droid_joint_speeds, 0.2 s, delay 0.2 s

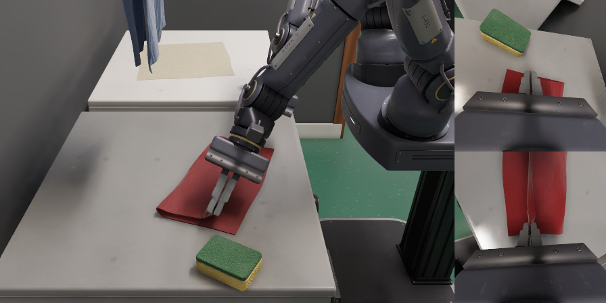R joints -41 58 9 93 -61 26 17, 442 207 39, 37 32 -87, 92 -24 31, 4. L joints 12 35 -8 106 -107 37 154, 527 457 40, 42 58 -70, 91 -25 34, 3. Torso joints 504. Camera 504 1103 590, 0 -83 -55, -100 0 0

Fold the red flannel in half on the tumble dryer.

[-0.02, 0.01, -0.02, 0.02, -0.01, -0.02, 0.04, 0.88, 0.09, -0.06, -0.01, 0.17, -0.24, -0.02, 0.20, 0.88, 0.000]
